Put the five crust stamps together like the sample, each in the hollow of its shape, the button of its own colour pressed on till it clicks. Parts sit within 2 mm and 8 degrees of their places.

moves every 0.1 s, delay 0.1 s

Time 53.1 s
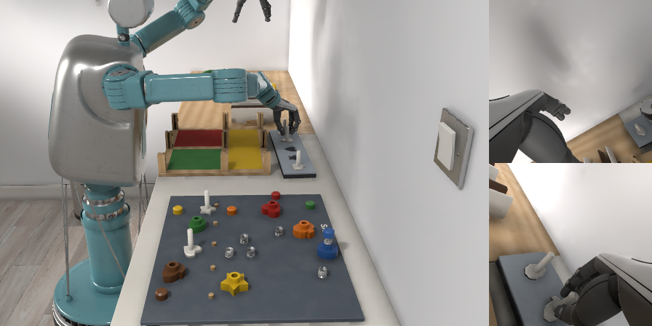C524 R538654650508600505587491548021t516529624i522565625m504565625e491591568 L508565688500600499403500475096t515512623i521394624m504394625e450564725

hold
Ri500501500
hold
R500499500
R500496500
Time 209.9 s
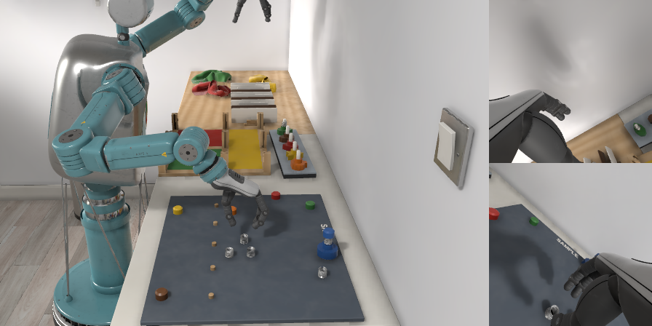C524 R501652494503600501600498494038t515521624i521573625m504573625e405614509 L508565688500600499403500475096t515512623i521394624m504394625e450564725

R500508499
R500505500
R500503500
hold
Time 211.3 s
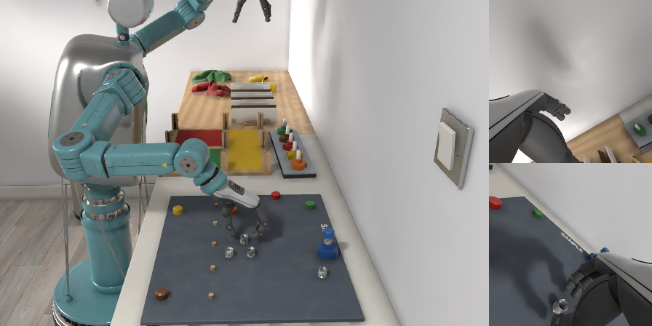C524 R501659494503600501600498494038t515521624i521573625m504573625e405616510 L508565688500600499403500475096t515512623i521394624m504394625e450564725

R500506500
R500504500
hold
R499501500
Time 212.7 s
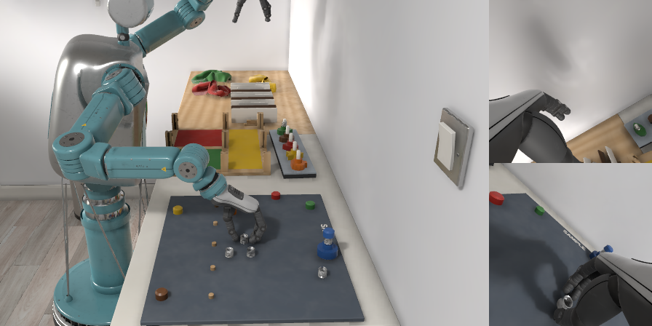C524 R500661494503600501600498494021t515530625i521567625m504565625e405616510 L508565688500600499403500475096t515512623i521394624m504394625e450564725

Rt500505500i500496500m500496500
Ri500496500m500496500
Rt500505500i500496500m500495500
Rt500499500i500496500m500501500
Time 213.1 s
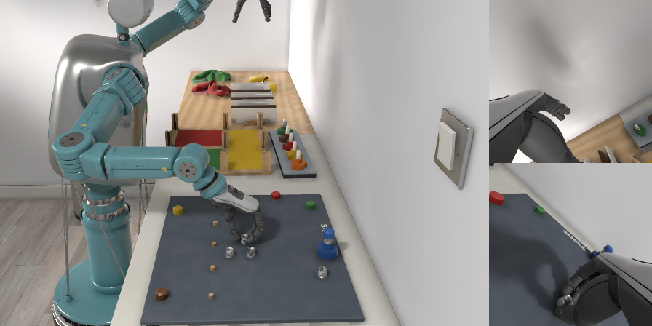C524 R500661494503600501600498494013t515534625i521563625m504561625e405616510 L508565688500600499403500475096t515512623i521394624m504394625e450564725

Rt500504498i500499499m500500499
Rt501509497i499497499m500499499
Rt501511497m500497499
Rt501507498
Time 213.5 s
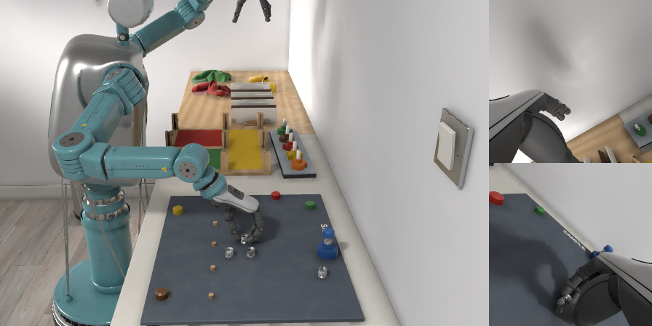C524 R500661494503600501600498494011t515535624i521562625m504561625e405616510 L508565688500600499403500475096t515512623i521394624m504394625e450564725

hold
Rt500505499
R501499500
R501497500
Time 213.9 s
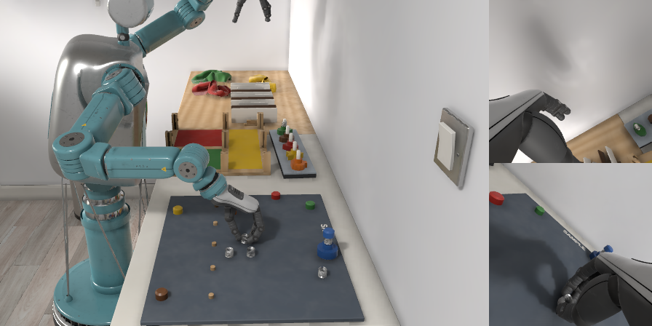C524 R500661494503600501600498494011t515536624i521562625m504561625e405616510 L508565688500600499403500475096t515512623i521394624m504394625e450564725

R501493500
R500487500
R500481501
R502475504
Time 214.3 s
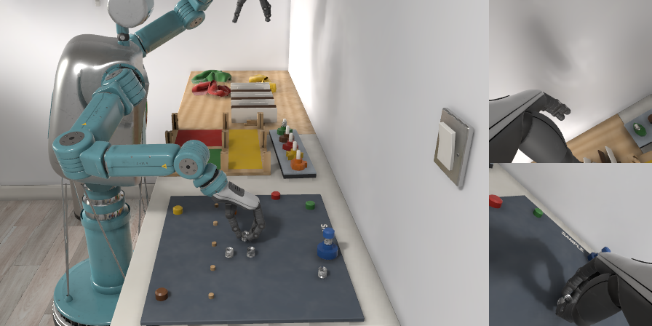C524 R501657494503600501600498494011t515535625i521562625m504561625e405615509 L508565688500600499403500475096t515512623i521394624m504394625e450564725

R504471509e505496498
R506468518t500507498i500496499
R507468528
R509475539
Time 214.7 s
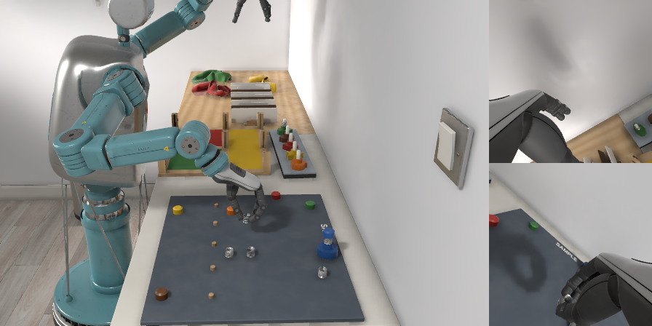C524 R503645499503600501600497494011t515536625i521562625m504561625e408612508 L508565688500600499403500475096t515512623i521394624m504394625e451565725

R509485548500499500500t500508497i500495498e511494498
R511492553500498500500
R512496555500498500500
R512500554500498501500e522492498
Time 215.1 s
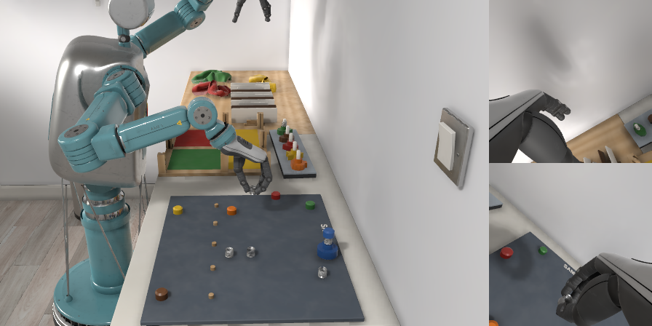C524 R507639519503600500600497495010t515536624i521562625m504561625e413609507 L508565688500600499403500475096t515512623i521394624m504394625e451565725

R512502553500498501500
R512501553501498500500
R512501553501498500500
R512501553500498500500
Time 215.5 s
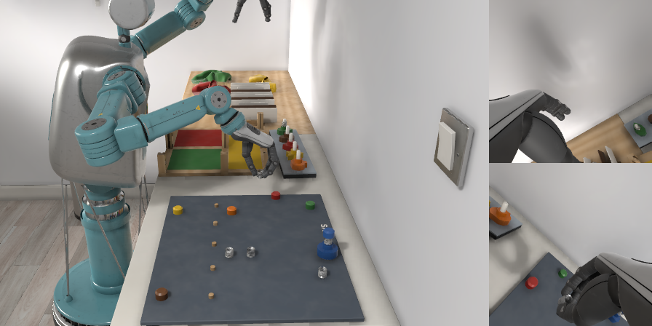C524 R512639541502600501600498498010t515536624i521561625m504561625e425604507 L508565688500600499403500475096t515512623i521394624m504394625e451565725

R513501553500498500500
R513499555501498500500
R513497556501497500500
R514497555e550479520
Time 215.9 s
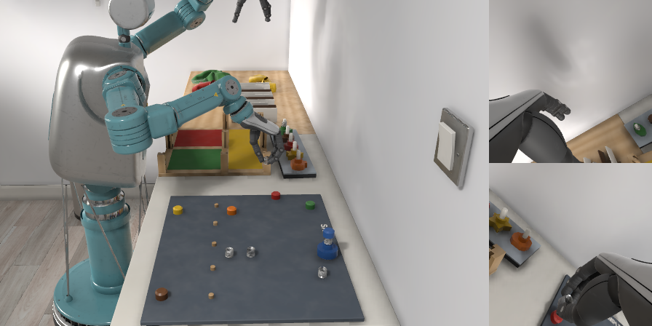C524 R517639564501600501600499501010t515536624i521561625m504561625e444598511 L508565688500600499403500475096t515512623i521394624m504394625e451565725

R515498555500498500500
R515498555500498499500e549478530
R514500556500498500500
R513499554500498500500
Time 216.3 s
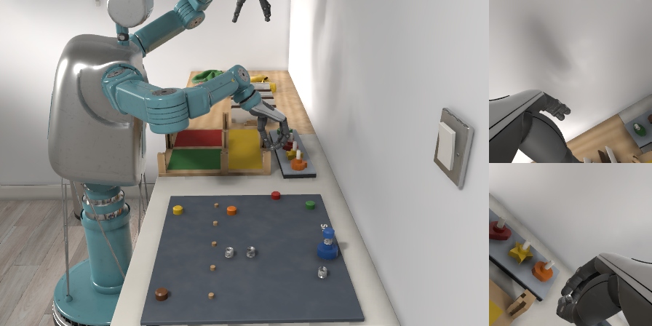C524 R523638587502600500600498504010t515536624i521561625m504561625e464589524 L508565688500600499403500475096t515512623i521394624m504394625e451565725

R510500553
R509500550500498499500
R510500549e529491540
R510500546501498500500t501507498m500496498
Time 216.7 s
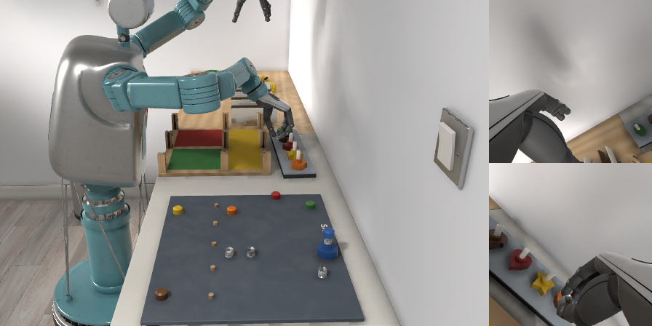C524 R527638609502600500600498506010t515536624i521561625m504561625e479585540 L507565688500600499403500475096t515512623i521394624m504394625e450565725

R511498543501498500500
R511498539500498500500
R511499536
R509500533500499499500e511496532
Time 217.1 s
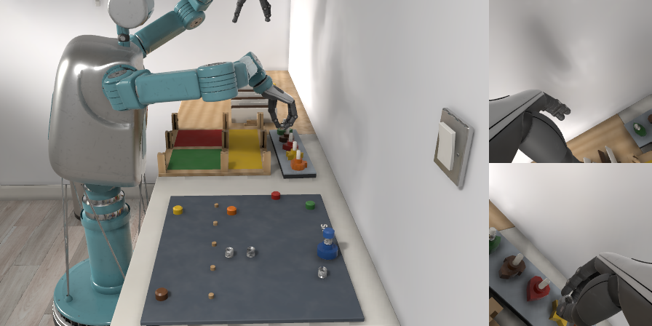C524 R532638626501600500600499508010t515536624i521561625m504560625e487584556 L508565688500600499403500475096t515512623i521394624m504394625e450565725

R507500531
R506500530501499500500
R506502529501499500500
R506502525500499500500
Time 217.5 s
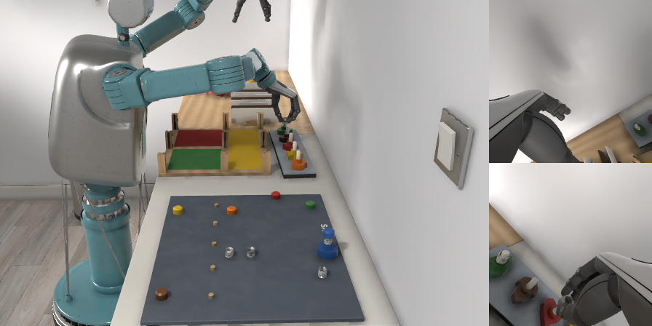C524 R535638639501600501600499510010t515536624i521561625m504560625e490583568 L508565688500600499403500475096t515512623i521394624m504394625e450564725

R506502521
R505503517
R503506514
R502507509
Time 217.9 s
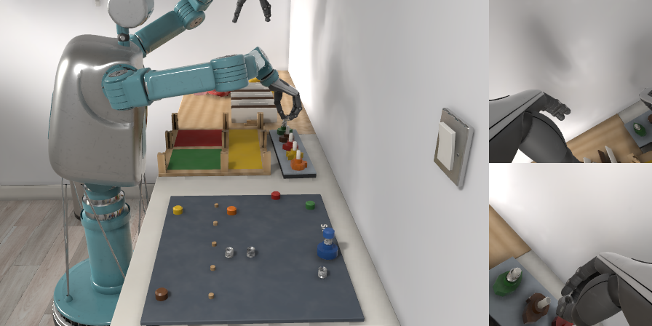C524 R537639648501600500599499510010t515536624i521561625m504560625e492585576 L508565688500600499403500475096t515512623i521394624m504394625e450564725

R501508505
R501508502500499499500
R501508501e500501501
R500506500
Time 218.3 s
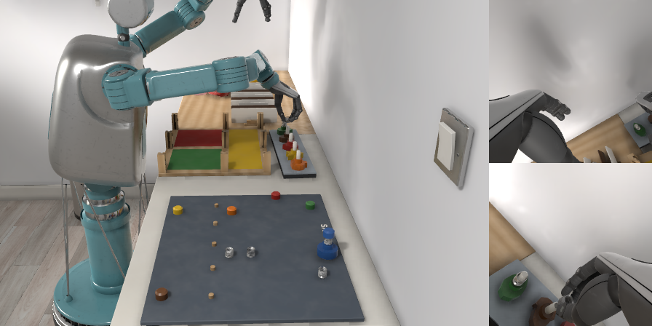C524 R538643650502600500599498511010t515536624i521561625m504560625e492586577 L508565688500600499403500475096t515512623i521394624m504394625e450564725

hold
R499502500
hold
hold
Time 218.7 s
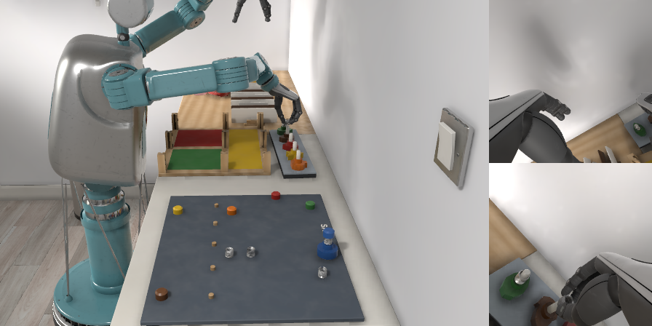C524 R538644650502600500599498511010t515536624i521561625m504560625e492586577 L508565688500600499403500475096t515512623i521394624m504394625e450564725

hold
R500501500
R501502501
R501502501
R500502501
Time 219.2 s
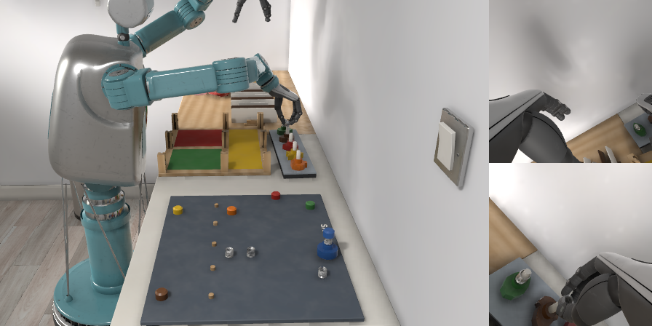C524 R538644650502600500599498511010t515536624i521561625m504560625e492587578 L508565688500600499403500475096t515512623i521394624m504394625e450564725

R500503501
R500503501
R501504500
R501504500
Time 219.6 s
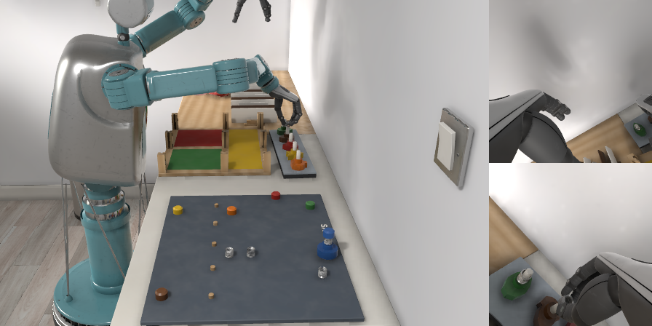C524 R538646651502600500599498511010t515536624i521561625m504560625e492587578 L508565688500600499403500475096t515512623i521394624m504394625e450564725

R500505500
R499504500
R499503499
R500501499
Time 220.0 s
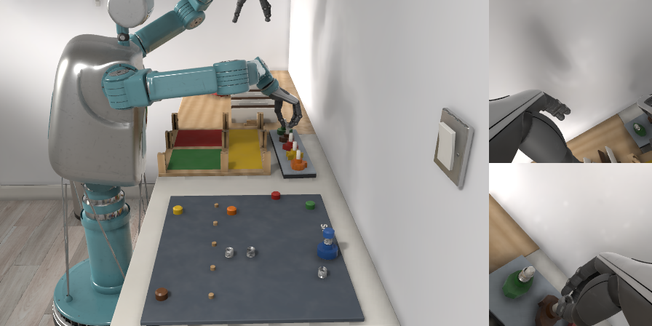C524 R538647650502600500599498511010t515536624i521561625m504560625e492588578 L508565688500600499403500475096t515512623i521394624m504394625e450564725

hold
hold
R500502501
R500504501
R500506500
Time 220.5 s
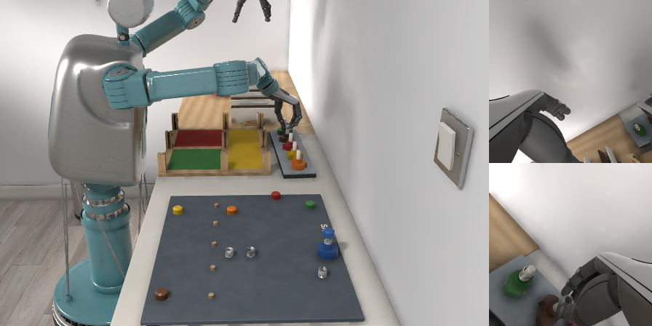C524 R538648651502600500599498511010t515536624i521561625m504560625e492589578 L508565688500600499403500475096t515512623i521394624m504394625e450564725

R500506500
R500506500
R500505500
R500505500
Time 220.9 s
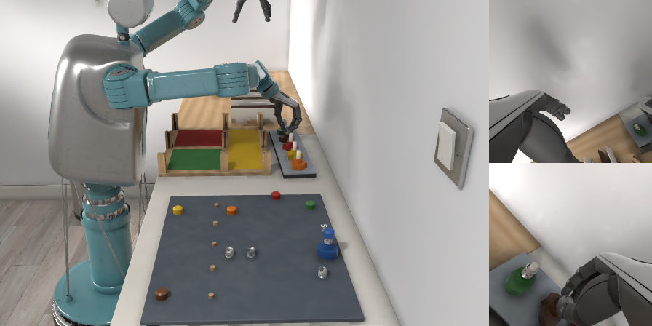C524 R538651651502600500599498511010t515536624i521561625m504560625e492590578 L508565688500600499403500475096t515512623i521394624m504394625e450564725

R500504500
R500503500
R500502500
hold
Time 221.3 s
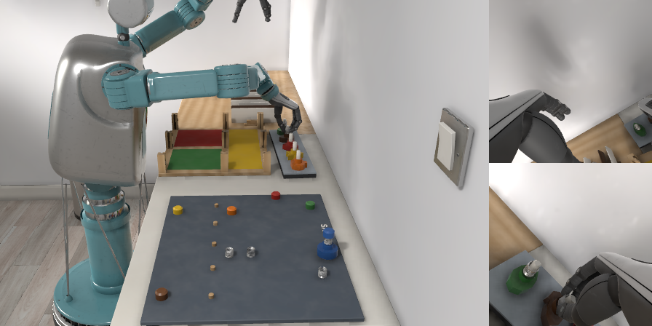C524 R538652651502600500599498511010t515536624i521561625m504560625e493591578 L508565688500600499403500475096t515512623i521394624m504394625e450564725

hold
Rt500505499i500497499m500498499
Rt500502500i500499500m500499500
Rt500499500i500501500m500501500
Rt500499500i500502500m500502500
R500501500t500498500i500502500m500502500
Rt500498500i500503500m500503500
Rt500493500i500506500m500506500
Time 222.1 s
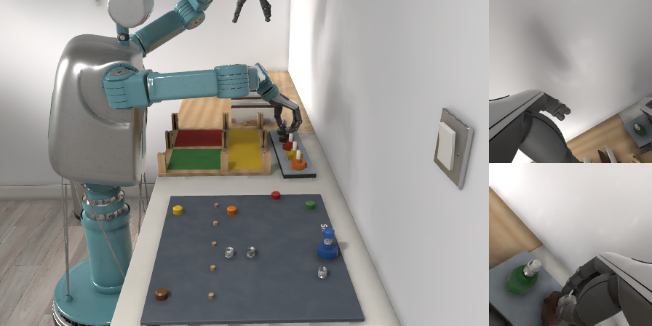C524 R538652651502600500599498511015t515534624i521563625m504563625e493591578 L508565688500600499403500475096t515512623i521394624m504394625e450564725

Rt500489500i500510500m500509500
Rt500490500i500507501
Rt500493500
hold
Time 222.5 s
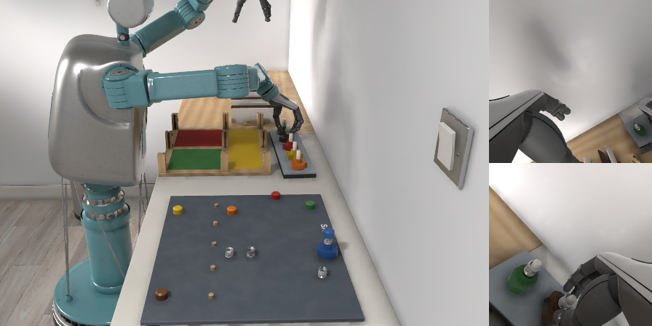C524 R538652651502600500599498511033t515524624i522572625m504571625e493591578 L508565688500600499403500475096t515512623i521394624m504394625e450564725

hold
hold
R500497500
R500493500
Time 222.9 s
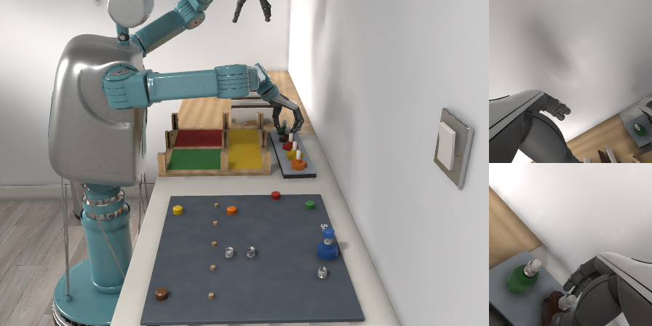C524 R538652651502600500599498511036t515522624i522573626m504572625e493591578 L508565688500600499403500475096t515512623i521394624m504394625e450564725

R500488500
R500485500
R500483500e499488501
R501483500
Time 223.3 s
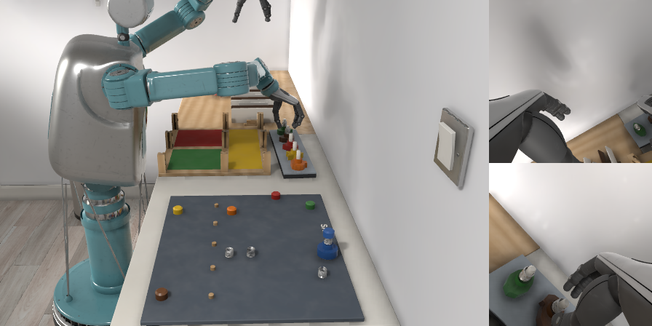C524 R538646650502600500599498511036t515522624i522573626m504572625e492588578 L508565688500600499403500475096t515512623i521394624m504394625e450564725

R501487501
R501492500
R500497500
hold
